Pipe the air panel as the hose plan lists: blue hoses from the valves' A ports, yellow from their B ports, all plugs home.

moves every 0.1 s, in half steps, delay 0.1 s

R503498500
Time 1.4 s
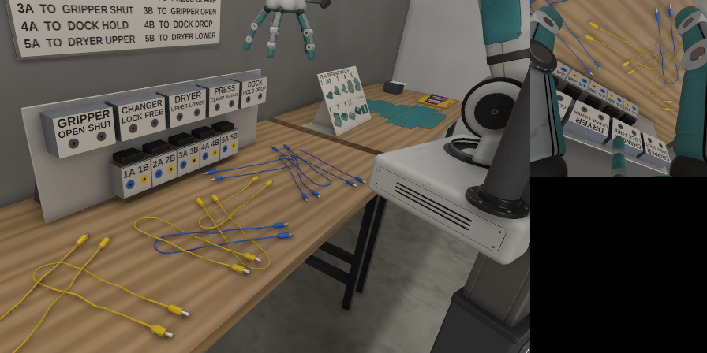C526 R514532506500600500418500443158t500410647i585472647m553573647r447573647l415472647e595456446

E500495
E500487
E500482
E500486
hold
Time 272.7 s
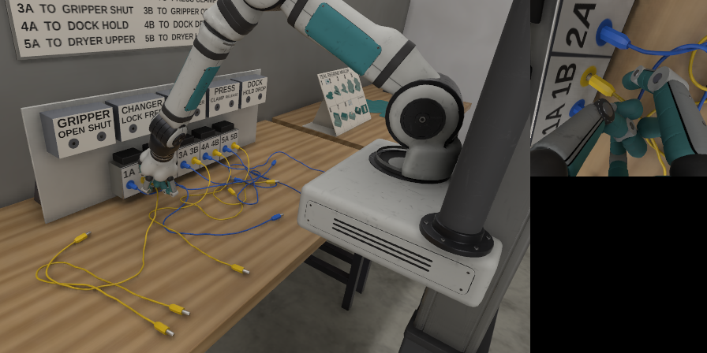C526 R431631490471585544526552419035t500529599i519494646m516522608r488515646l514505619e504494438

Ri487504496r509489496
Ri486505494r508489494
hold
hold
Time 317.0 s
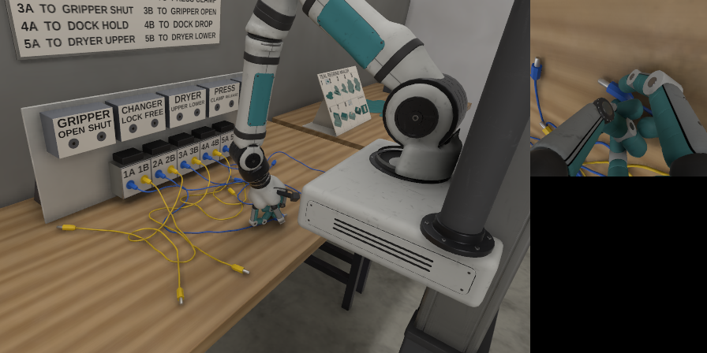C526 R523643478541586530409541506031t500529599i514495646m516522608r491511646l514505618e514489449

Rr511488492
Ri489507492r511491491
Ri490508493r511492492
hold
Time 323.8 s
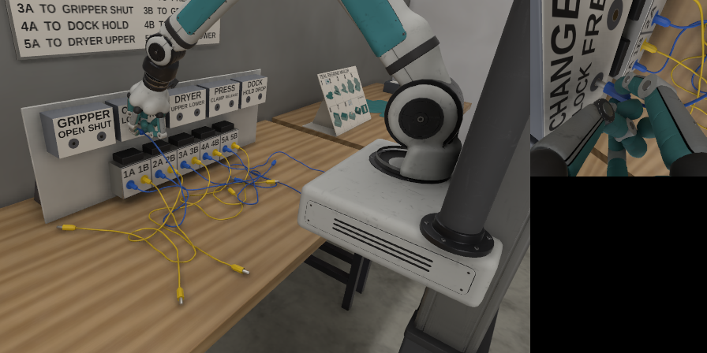C526 R425589487464590526523536409030t500529598i509493646m516522608r490508646l514505619e522472434

Ri483510487
hold
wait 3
R491496508500502500500
R483494515500504500500
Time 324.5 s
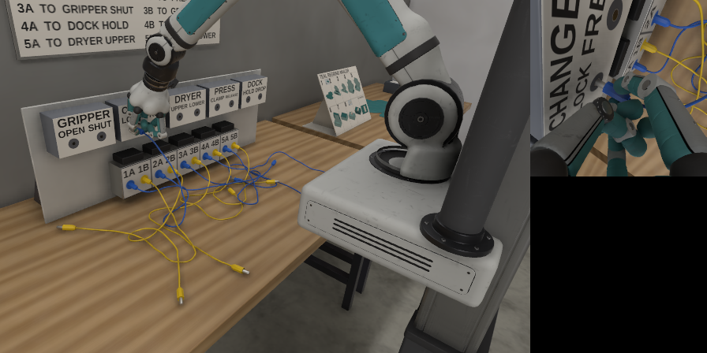C526 R425589488465590527522536409030t500529599i510494646m516522608r491508646l514505619e521473434

R485494514
hold
R497496507
hold
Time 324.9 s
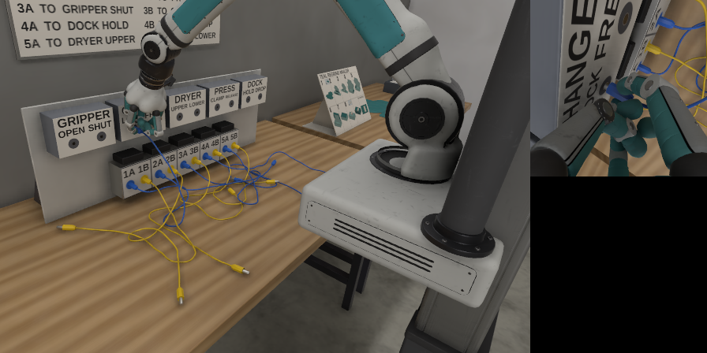C526 R423588489465590527521535409030t500529599i511495646m516522608r492510646l514505619e520474434

R501500502
R506502499
R506502499
hold
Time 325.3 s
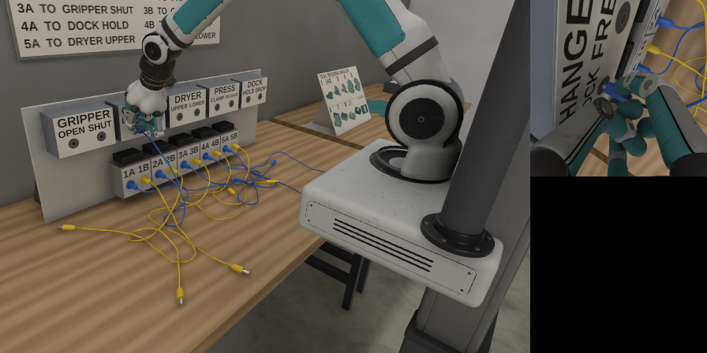C526 R424589488465590527521536409030t500528599i510493645m516522608r491508646l514505618e520474434

hold
R503496501i499502497r502499497
Ri509497500r494508500
Ri510497500
Ri510497500r494508500
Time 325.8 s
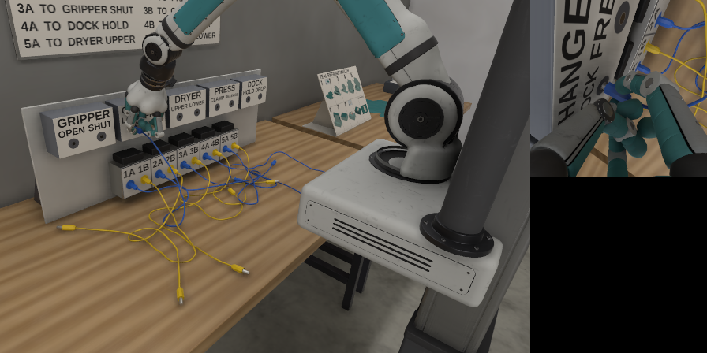C526 R424589488465590527521536409032t500529599i513492644m516522608r489511645l514505619e520474434

Ri508499501r497505501
Ri502501501r501502501
Ri499503502r503500501
Rr503499501
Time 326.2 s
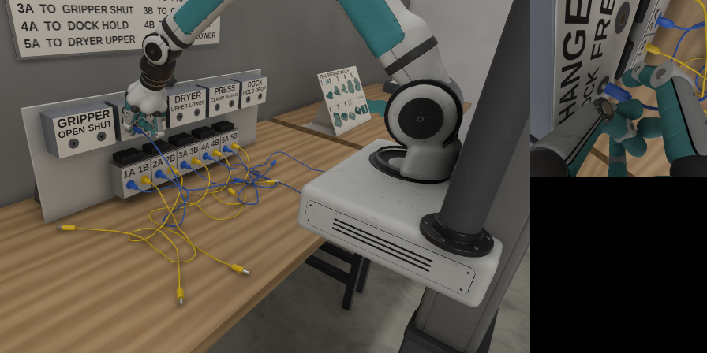C526 R424589488465590527521536409036t500528599i521491646m516522608r486518646l514505618e520474434

hold
hold
R511500496502500503500
R521502488506498506500
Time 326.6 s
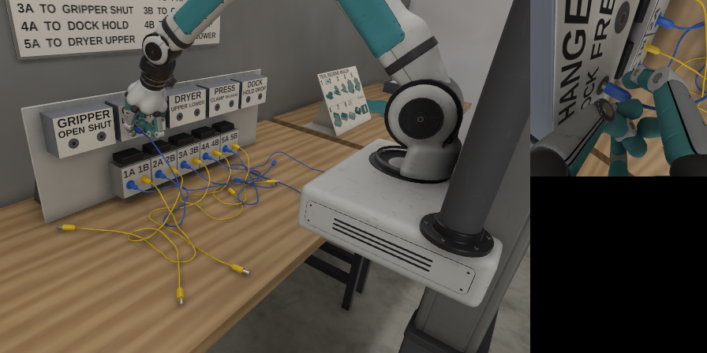C526 R424589488464589528521537409035t500529598i520493647m516522608r488517647l514505619e521473434

R523502484506498506500
R520502486504498507500
R512500493
hold
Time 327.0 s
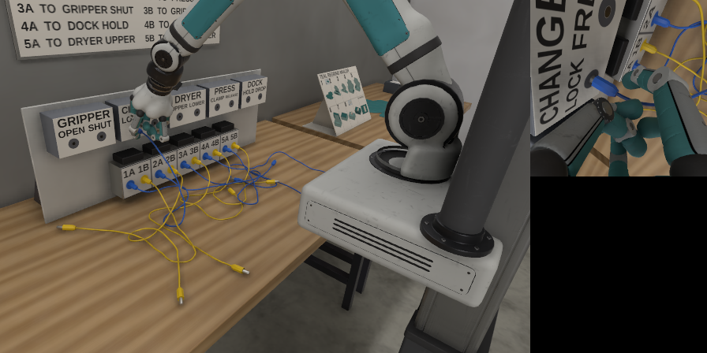C526 R428590485460587530520540411035t500529599i520493647m516522608r488517647l514505618e524470432

hold
Ri491504500r506492500
Ri487505496r509489496
Ri485505494r509488494
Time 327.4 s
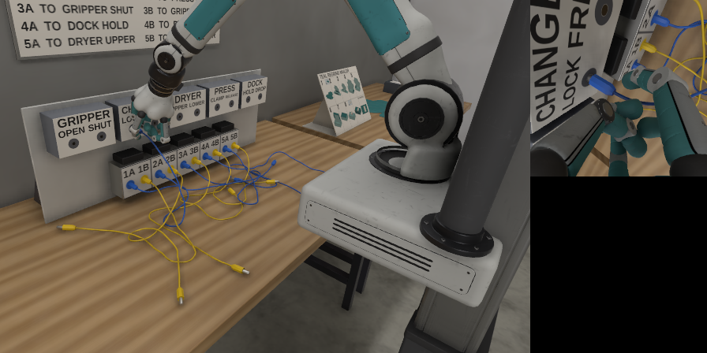C526 R428590485460587530520540411033t500529598i516495647m516522608r490514647l514505619e524470432

Ri484505491r510487491
hold
hold
hold
hold
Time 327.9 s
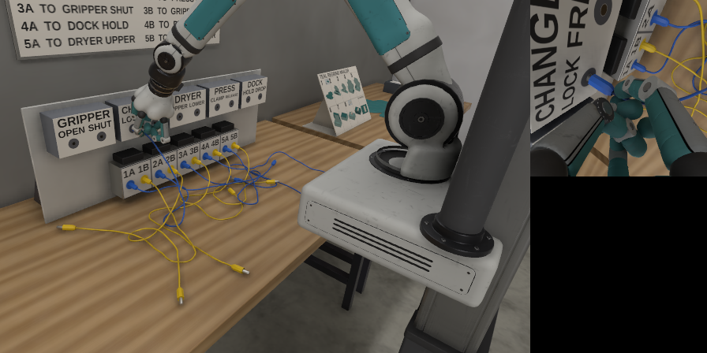C526 R428590485460587530521540411027t500528599i507497644m516522608r494506644l514505618e524470432

hold
R497496507
R493496511
R488496514
R483494515
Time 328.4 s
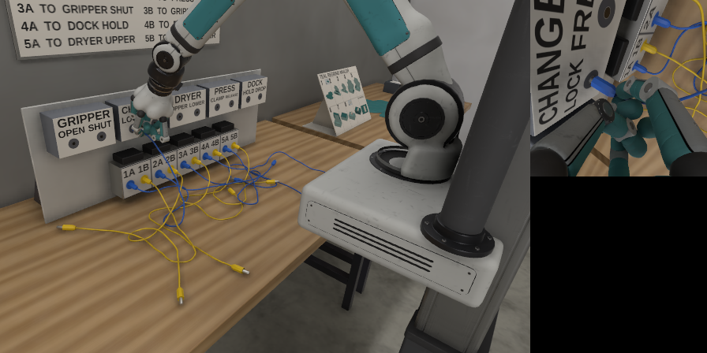C526 R427590487461587530521540411028t500529599i509500644m516522608r497509644l514505619e523471433

R480494514i483502490r507484490
R479492515i481500489
R480492517
R483492518
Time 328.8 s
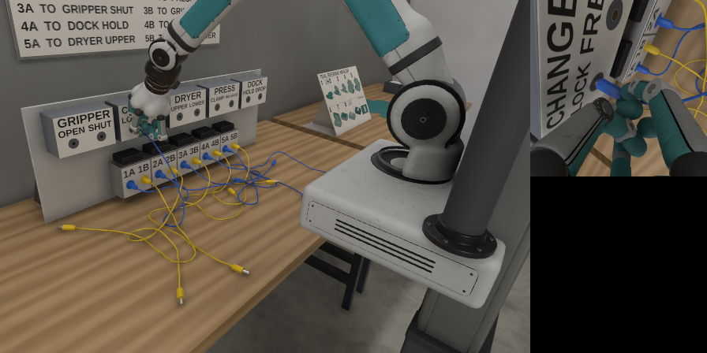C526 R425589488461587530521540411029t500529599i510502645m516522608r498511645l514505618e521473433

R488496514
hold
R489498513
R488500512
R497500507
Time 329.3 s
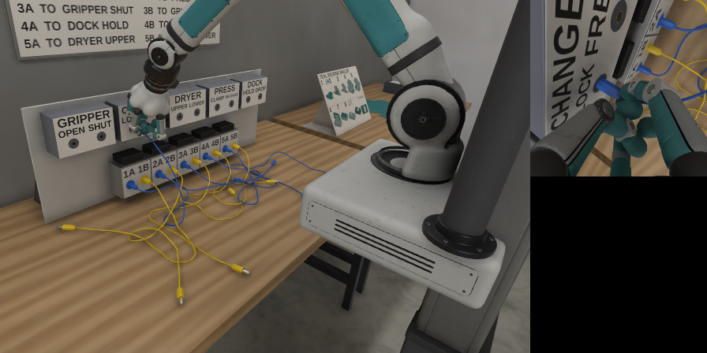C526 R425589488461587529521540411029t500529598i510502645m516522608r499511645l514505619e521473433

R504500500
R508500498
R510500497i483503489
R506498499i484503489
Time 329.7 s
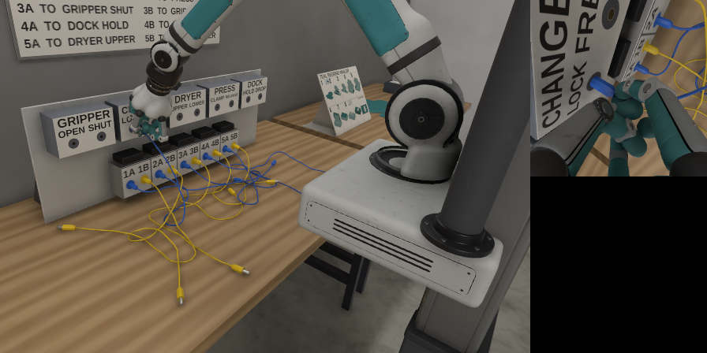C526 R427590486460587530521540411027t500529599i506496644m516522608r494505644l514505618e523471433

Rr509487490
hold
hold
Ri510500503r497509503
hold
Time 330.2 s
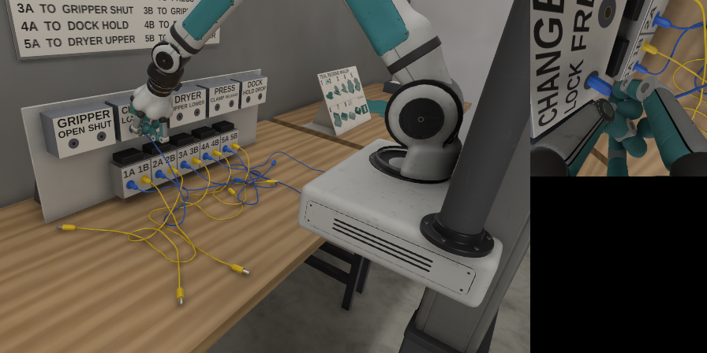C526 R427590486460587530521540411027t500529598i507496644m516522608r494505644l514505619e523471432

hold
hold
hold
hold
hold
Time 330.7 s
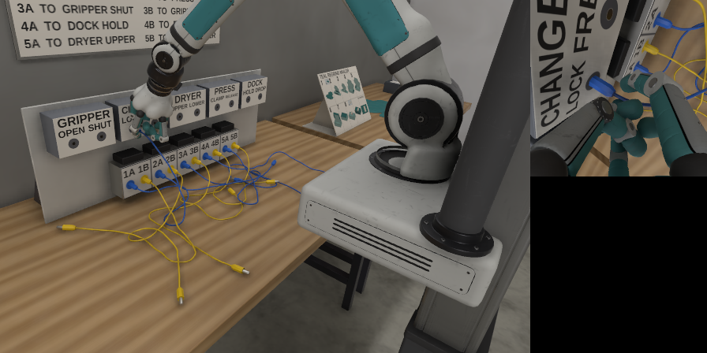C526 R427590486460587530520540411032t500529598i516495647m516522608r491513647l514505619e523471432

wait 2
R524494486
R546488468
R564482452503496498500
R573484442505490497500
